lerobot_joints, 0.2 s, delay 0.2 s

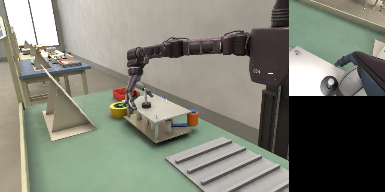R joints 87 48 -86 72 101 -68 30, 580 -208 132, -35 39 -85, 93 6 -36, 81, tips 13 -10 103, 20 79 107, 5 90 105, -8 34 56, -18 33 50. Torso joints 659. Base. Camera 968 615 445, -42 -86 -30, -89 46 -7
{"j1.pos": 87.2, "j2.pos": 48.0, "j3.pos": -86.2, "j4.pos": 71.9, "j5.pos": 100.5, "j6.pos": -67.6, "j7.pos": 29.8, "grip.pos": 100, "thumb_x.pos": 13.0, "thumb_y.pos": -10.4, "thumb_z.pos": 102.9, "index_x.pos": 20.0, "index_y.pos": 79.0, "index_z.pos": 106.5, "middle_x.pos": 5.3, "middle_y.pos": 89.9, "middle_z.pos": 105.2, "ring_x.pos": -8.4, "ring_y.pos": 34.4, "ring_z.pos": 56.3, "little_x.pos": -17.7, "little_y.pos": 32.7, "little_z.pos": 50.2, "t1.pos": 658.8, "forward.pos": 0.0, "left.pos": 0.0, "turn_left.pos": 0.0}

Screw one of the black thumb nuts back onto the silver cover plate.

{"j1.pos": 90.3, "j2.pos": 61.4, "j3.pos": -85.0, "j4.pos": 89.6, "j5.pos": 95.7, "j6.pos": -68.8, "j7.pos": 31.7, "grip.pos": 100, "thumb_x.pos": 13.0, "thumb_y.pos": -11.4, "thumb_z.pos": 102.9, "index_x.pos": 19.8, "index_y.pos": 88.7, "index_z.pos": 104.5, "middle_x.pos": 5.3, "middle_y.pos": 89.9, "middle_z.pos": 105.7, "ring_x.pos": -8.4, "ring_y.pos": 33.4, "ring_z.pos": 55.2, "little_x.pos": -17.3, "little_y.pos": 32.7, "little_z.pos": 50.2, "t1.pos": 658.8, "forward.pos": 0.1, "left.pos": 0.0, "turn_left.pos": 0.0}
